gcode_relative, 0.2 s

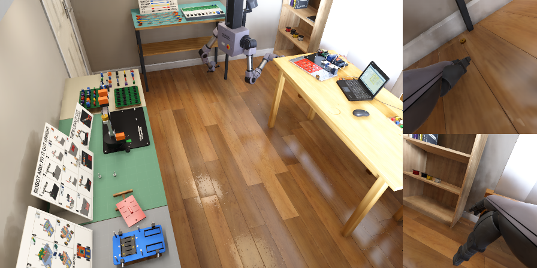R 473 -278 457, 43 27 -86, 90 -22 38, 96, tips 15 -12 123, 26 105 124, 5 106 125, -16 106 122, -40 102 103. L 120 464 25, 9 -20 -98, -30 -94 16, 29, tips 56 -104 74, 30 -143 97, 5 -153 103, -20 -145 98, -44 -122 86. Base. Camera -1720 -2078 1947, 40 61 -69, 84 -54 0

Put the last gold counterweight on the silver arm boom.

T2 G91 G1 X23.4 Y25.0 Z6.3 A-0.2 B0.2 C0.8 S29.0
T2 M100 (middle) 0.0 0.9 1.4
